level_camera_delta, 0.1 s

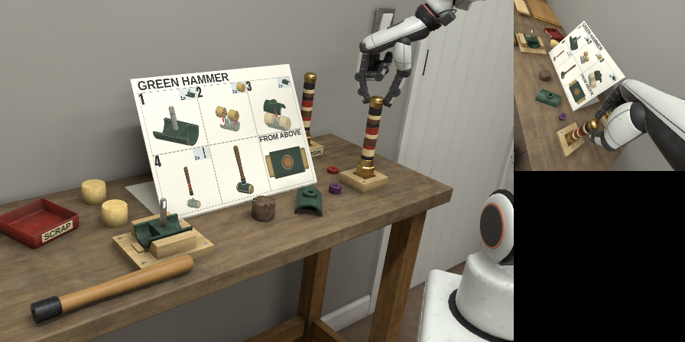R 304 334 1227, 0 100 0, -95 0 31, 15, tips 20 39 177, 23 88 178, 9 63 99, -14 58 89, -30 57 80. Base. Camera 561, 3 41 91, 100 -7 0

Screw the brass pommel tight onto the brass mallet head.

R500500499500500500506t500496500i500505500m500500500r500500500l500500500 B500500500
